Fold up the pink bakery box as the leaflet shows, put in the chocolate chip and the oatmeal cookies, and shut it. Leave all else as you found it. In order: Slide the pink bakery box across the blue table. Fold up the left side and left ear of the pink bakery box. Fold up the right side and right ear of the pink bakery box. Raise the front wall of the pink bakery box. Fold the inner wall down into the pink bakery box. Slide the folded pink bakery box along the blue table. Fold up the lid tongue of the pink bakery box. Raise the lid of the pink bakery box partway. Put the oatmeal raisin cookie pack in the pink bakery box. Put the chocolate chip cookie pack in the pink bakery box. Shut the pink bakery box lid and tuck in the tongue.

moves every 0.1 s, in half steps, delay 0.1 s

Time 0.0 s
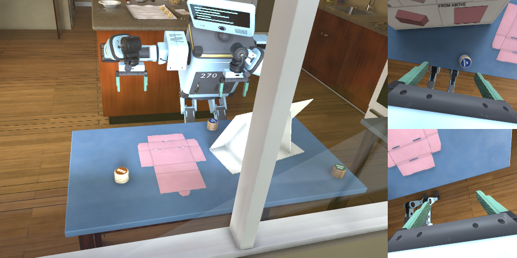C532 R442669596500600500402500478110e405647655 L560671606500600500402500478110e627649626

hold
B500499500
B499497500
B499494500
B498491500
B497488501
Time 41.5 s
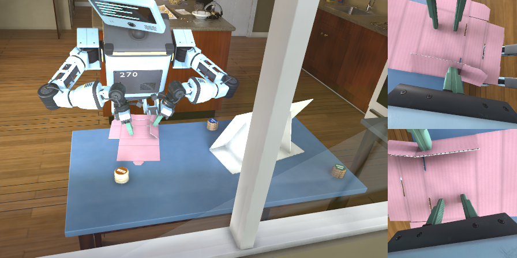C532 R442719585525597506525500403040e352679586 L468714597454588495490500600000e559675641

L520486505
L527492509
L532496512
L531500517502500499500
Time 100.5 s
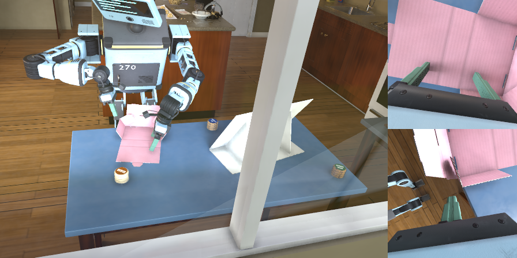C532 R420709602528596495504493400000e327655612 L469719563466594499496500600104e512667637

R511510454511500495500
R511508456
R512504458500500500500
R508502461
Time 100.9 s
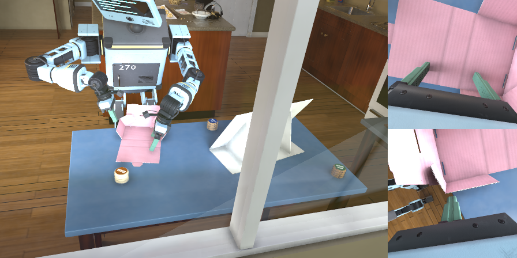C532 R422711593531595502504500400000e329657611 L469719563466594499496500600104e512667637

R504502476
hold
hold
hold
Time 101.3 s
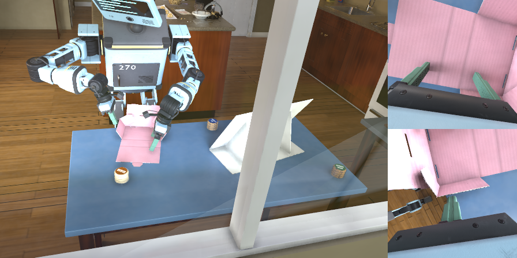C532 R422711589531595502505500400000e331658610 L469719563466594499496500600104e512667637

R503502497
R508502498e505494497
R510502497
R512500497
R510500497
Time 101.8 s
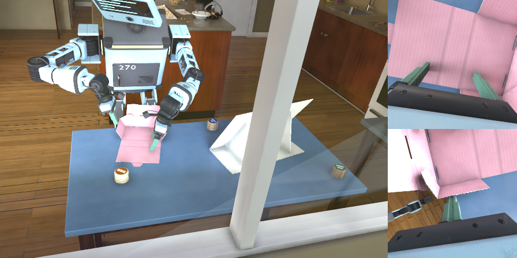C532 R424711589531595501504500400000e332657610 L469719563466594499496500600104e512667637

R510502499
R508502498
R508502498
R510500497
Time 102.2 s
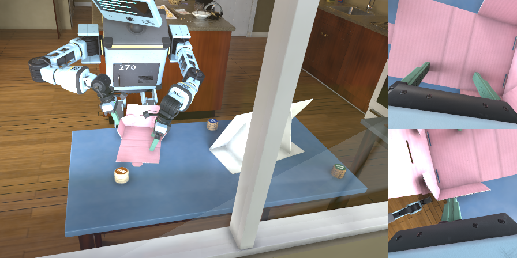C532 R426711589531595501505500400000e334657609 L469719563466594499496500600104e512667637

R510500499
R510500499
R508500498
R510500497
